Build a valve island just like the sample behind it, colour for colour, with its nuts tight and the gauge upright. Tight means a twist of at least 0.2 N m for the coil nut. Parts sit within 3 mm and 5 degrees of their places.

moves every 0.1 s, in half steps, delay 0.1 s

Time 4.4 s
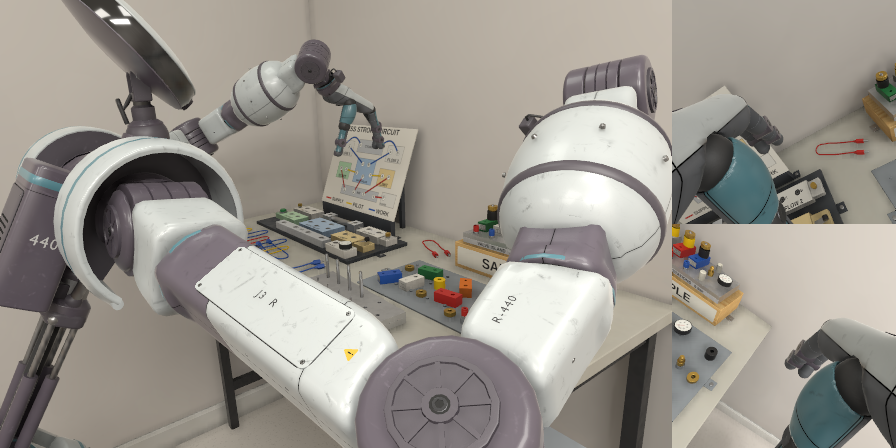C517 R597567421500600501579499562119t521486652i530630654m506630655e516563321 L514549589500600500422500438119t522514652i530370654m506370654e395542612

hold
R500496500 L500496500e502506500
R500484500e502492502 L500482500e514512497
R500468500e502482504 L500468498e522510492
R500454500e500468502 L500454498502500500500e519498491
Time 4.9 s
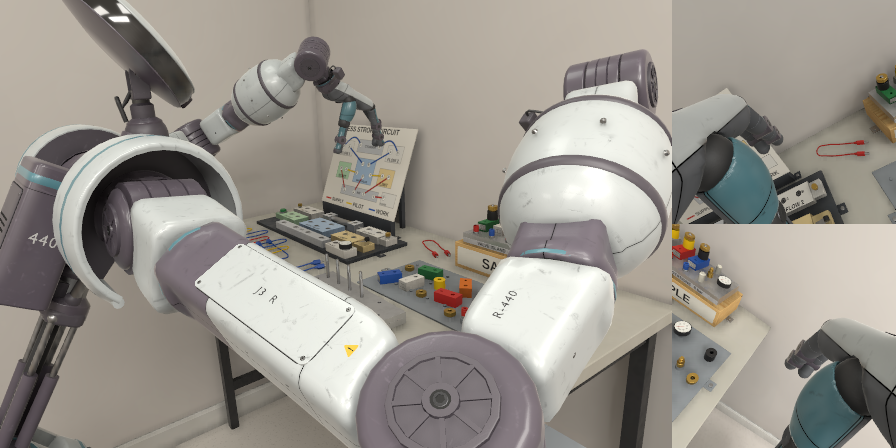C517 R597565421500600501579499562119t521486652i530630654m506630655e517562321 L514546589501600500422501438119t522514652i530370654m506370654e396543612

R498444500500500498500e500454500 L498442498e519484489
R498446498e498450498 L498444498e517480489
R500446498e498450498 L498446500500500500500e513474489
R500450500502500500500e498450498 L500450500e507470489
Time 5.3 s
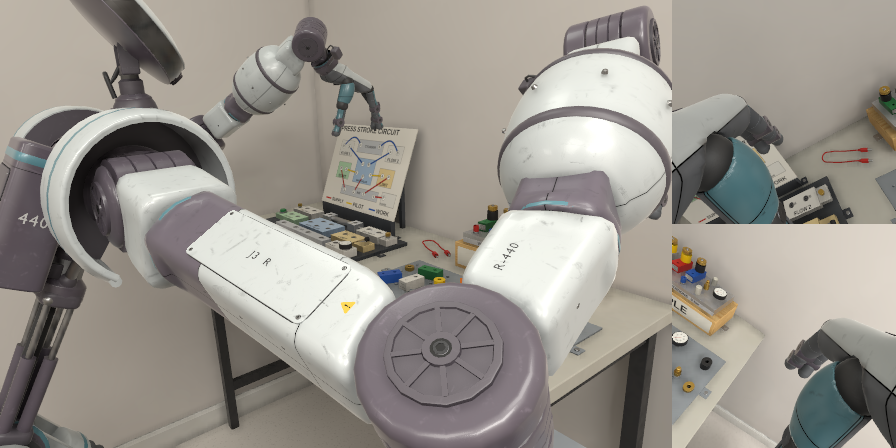C517 R597553421501600501578498562119t521486652i530630654m506630655e517553322 L513534588501600501422501438119t522514652i530370654m506370654e400540610

R500456500e496452496 L500456500e505470490
R500458500e496452496 L500456500502500500500e505470488
R500456498e496450496 L500454498e503466488
R498456500e494448494 L500456498e501468486
